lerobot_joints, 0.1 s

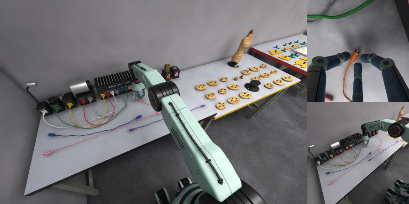R joints -4 65 34 -1 73 66, 678 49 29, 0 0 -100, 47 -88 0, 20, tips 0 -26 147, 13 7 147, -10 6 146. Torso joints 255. Base. Camera 47 181 681, 62 -24 -75, -37 -93 0
{"j1.pos": -4.0, "j2.pos": 64.8, "j3.pos": 33.7, "j4.pos": -0.5, "j5.pos": 72.7, "j6.pos": 66.1, "grip.pos": 14, "thumb_x.pos": 0.0, "thumb_y.pos": -26.2, "thumb_z.pos": 146.5, "index_x.pos": 13.1, "index_y.pos": 7.4, "index_z.pos": 146.8, "middle_x.pos": -10.4, "middle_y.pos": 5.9, "middle_z.pos": 146.5, "t1.pos": 254.9, "forward.pos": 0.0, "left.pos": 0.0, "turn_left.pos": 0.0}

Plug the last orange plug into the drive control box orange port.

{"j1.pos": -3.8, "j2.pos": 65.0, "j3.pos": 33.7, "j4.pos": -0.5, "j5.pos": 72.6, "j6.pos": 64.9, "grip.pos": 13, "thumb_x.pos": 0.0, "thumb_y.pos": -26.0, "thumb_z.pos": 146.6, "index_x.pos": 11.1, "index_y.pos": 6.4, "index_z.pos": 146.8, "middle_x.pos": -10.3, "middle_y.pos": 5.7, "middle_z.pos": 146.5, "t1.pos": 254.9, "forward.pos": 0.0, "left.pos": 0.0, "turn_left.pos": 0.0}
